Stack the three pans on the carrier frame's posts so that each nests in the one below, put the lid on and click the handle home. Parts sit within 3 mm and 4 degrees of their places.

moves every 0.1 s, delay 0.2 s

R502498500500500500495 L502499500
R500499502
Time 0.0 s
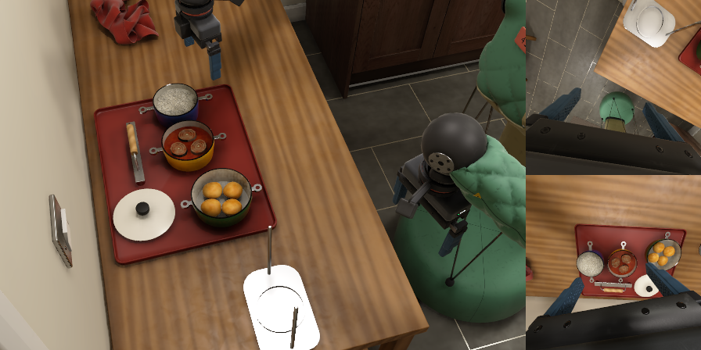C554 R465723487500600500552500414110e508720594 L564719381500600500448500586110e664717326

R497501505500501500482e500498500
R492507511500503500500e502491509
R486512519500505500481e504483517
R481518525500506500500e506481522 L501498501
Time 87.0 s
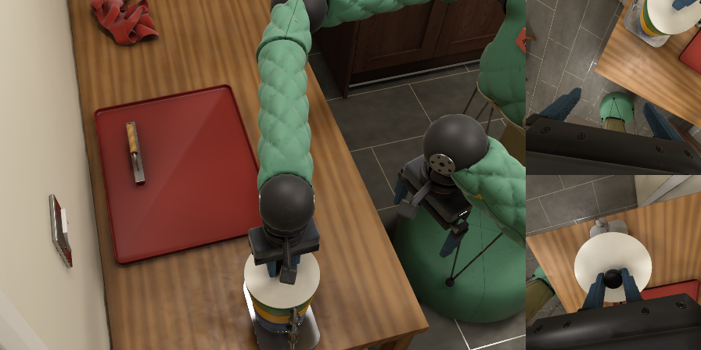C554 R506745374500600499404500474029e518696500 L564719381500600500448500586110e664716326

hold
hold
R501497502
R501497501
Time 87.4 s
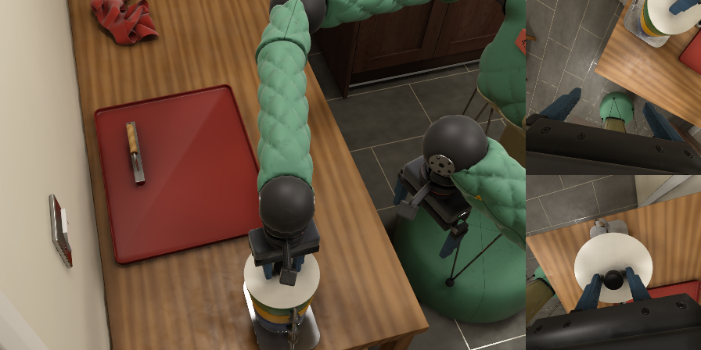C554 R506745374500600500404500473043e517696501 L564719381500600500448500586110e664716326

hold
hold
hold
R500496502
R499493503
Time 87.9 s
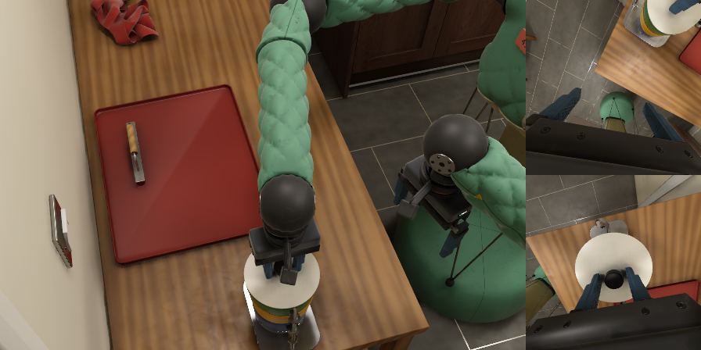C554 R506745374500600500404500474043e518696501 L564719381500600500448500586110e664716326

R499488503
R499485503
R499480504
R497477506
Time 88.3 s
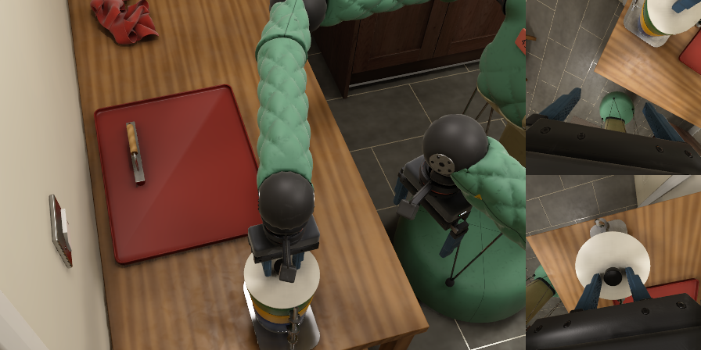C554 R505742374500600499404500474043e518694501 L564719381500600500448500586110e664716326

R493473512
R488473519
R480481528
R474490534
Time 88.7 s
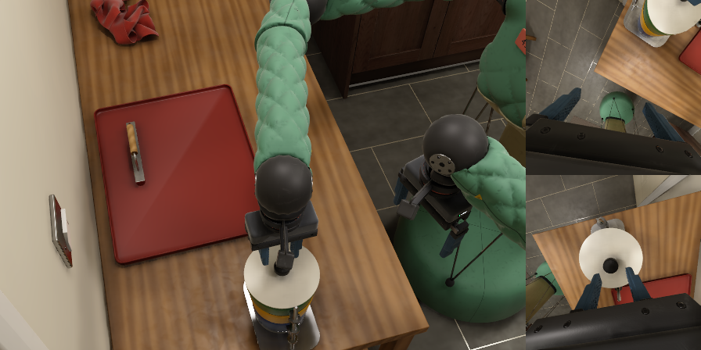C554 R503732377500600499404500473043e517689505 L564719381500600500448500586110e664716326

R468496538
R467498538
R467499538500501500500
R468498537
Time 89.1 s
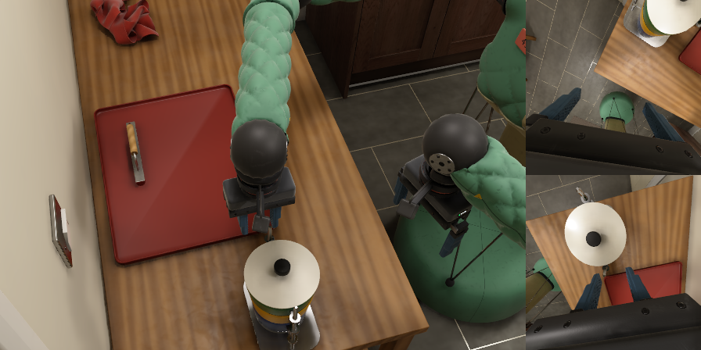C554 R491729391500600499404500474043e512689518 L564719381500600500448500586110e664716326

R468499540
R468499541
R467500541
R467501540
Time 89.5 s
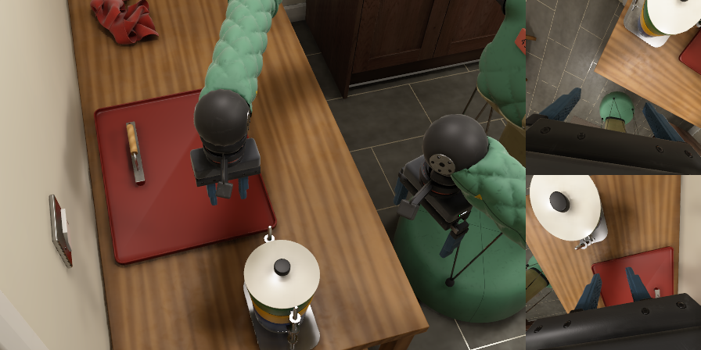C554 R478729407500600499403499474043e508690532 L565719381500600500448500586110e664716326

R469501540
R470499540
R470499540
R468501540e497504515
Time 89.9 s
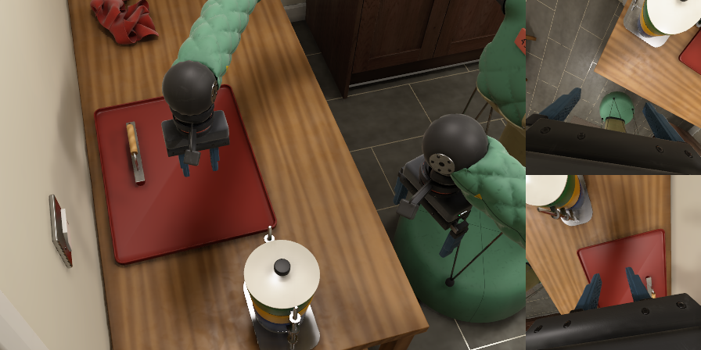C554 R464730423500600499403500474043e505692545 L564719381500600500448500586110e664716326

R467503540e498504515
R467504539500501500500
R467507539
R468510538
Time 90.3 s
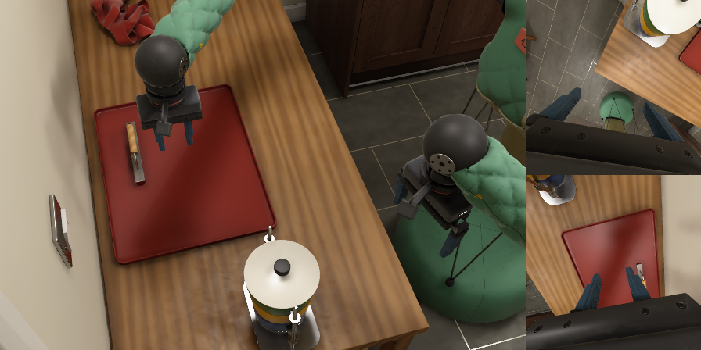C554 R451731440500600499403500474043e504692556 L564719381500600500448500586110e664716326

R467513539
R468516538
R470521536
R472527534
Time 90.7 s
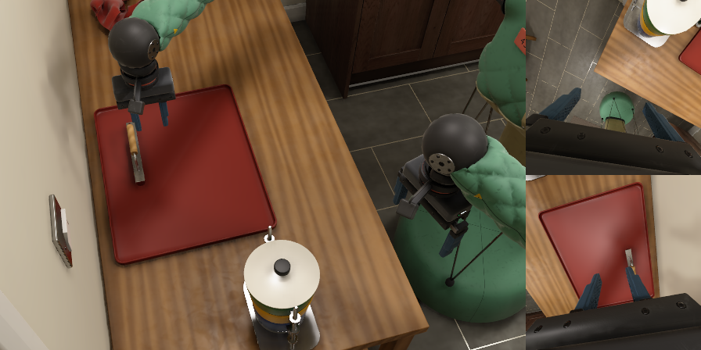C554 R436736456500600499403500475043e504696564 L564719381500600500448500586110e664716326

R476531529
R480530522
R485530516
R489530512
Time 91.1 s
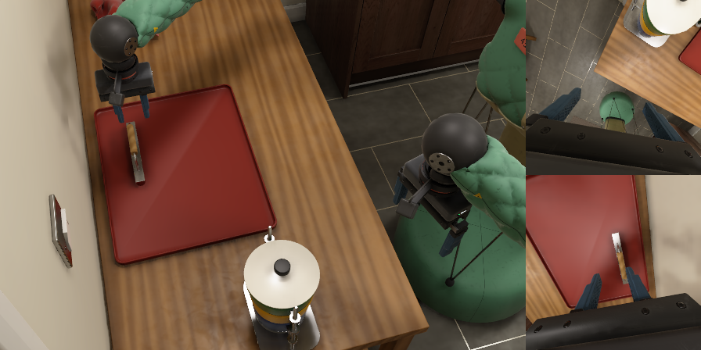C554 R426747467500600499403500475043e504701569 L564719381500600500448500586110e664716326

R494526508
R497522505
R499517502
R500515501
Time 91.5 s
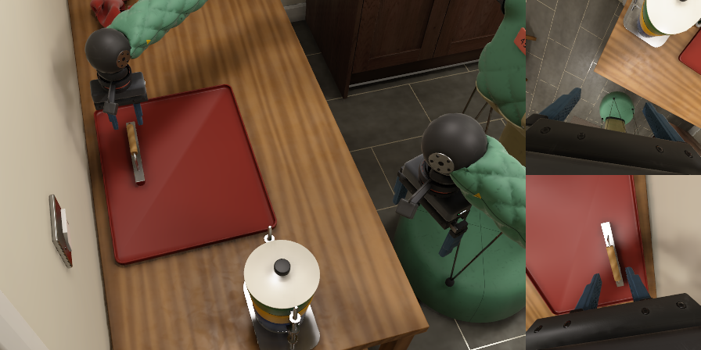C554 R420761473500600499403500475043e503708571 L564719381500600500448500586110e664716326

R500510501
R501505502
R501501501
hold
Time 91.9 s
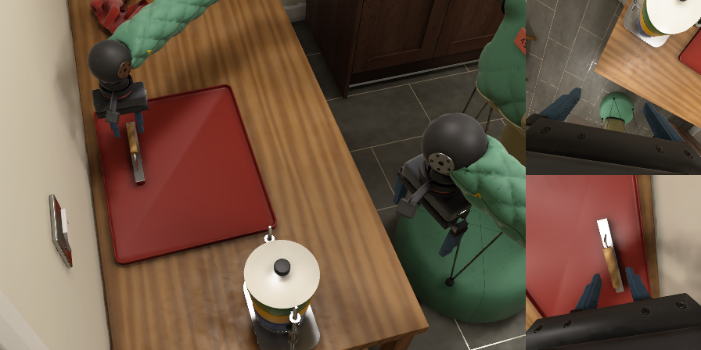C554 R420767474500600499403500475043e503710571 L564719381500600500448500586110e664716326

hold
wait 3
R502498499
hold
hold
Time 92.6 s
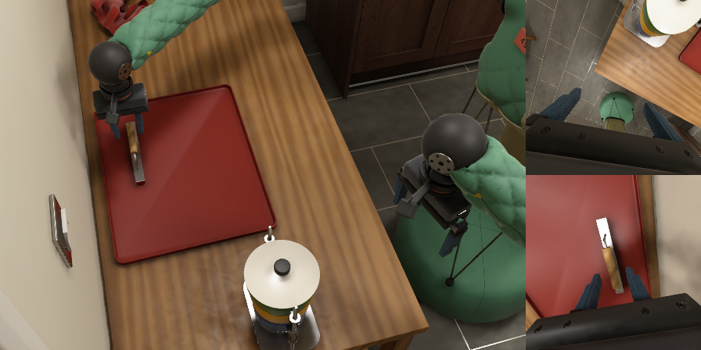C554 R420767474500600499403500475043e503710571 L564719381500600500448500586110e664716326

hold
R502502500500500500497
R502506500
R502510500
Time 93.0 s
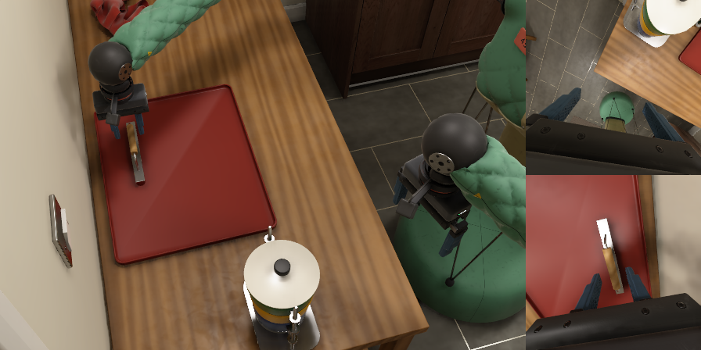C554 R420768473500600499403500475043e503711571 L564719381500600500448500586110e664716326

R502512500500500500496e499506487
R502513499
R502511499
R502509499
